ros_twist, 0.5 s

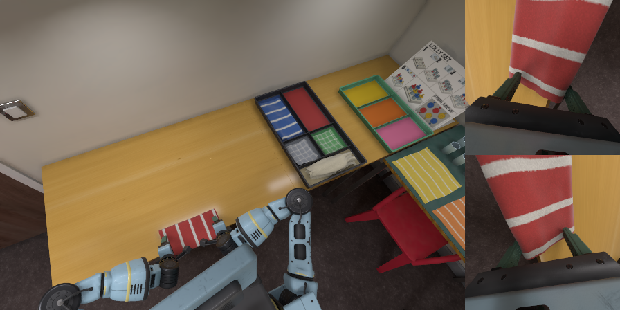R 456 -124 819, 55 0 -83, 83 0 55, 79. L 457 106 820, 56 0 -83, -83 0 -56, 82. Base. Camera 248 -57 1943, 41 -22 -89, -40 -92 4

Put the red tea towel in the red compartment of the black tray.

right_twist: {linear: {x: -0.005, y: 0.001, z: 0.038}, angular: {x: 0.00, y: -0.01, z: 0.00}}
right_gripper: {position: 0.067}
left_twist: {linear: {x: -0.009, y: 0.000, z: 0.037}, angular: {x: 0.00, y: 0.00, z: 0.00}}
left_gripper: {position: 0.066}
cmd_vel: {linear: {x: 0.000, y: 0.000}, angular: {z: 0.000}}
